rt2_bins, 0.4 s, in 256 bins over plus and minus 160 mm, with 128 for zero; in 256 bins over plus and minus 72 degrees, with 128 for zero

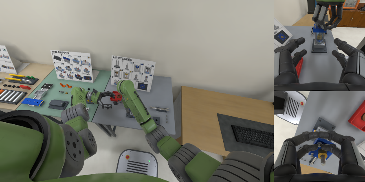R 427 121 150, 0 0 -100, 87 50 0, 0, tips 18 -6 130, 18 5 130, -18 11 131, -18 -12 131. L 461 258 160, 0 -97 -26, -100 0 0, 72, tips 18 44 147, 18 -44 147, -18 -43 147, -18 44 146. Base. Camera 105 12 830, 58 8 -81, 14 -99 0

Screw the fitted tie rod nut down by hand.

0 130 129 128 128 128 109 255 128 129 127 128 126 126 128 126 126 128 129 126 128 128 128 128 128 128 110 128 128 128 128 128 128 128 128 128 128 128 128 128 128 128
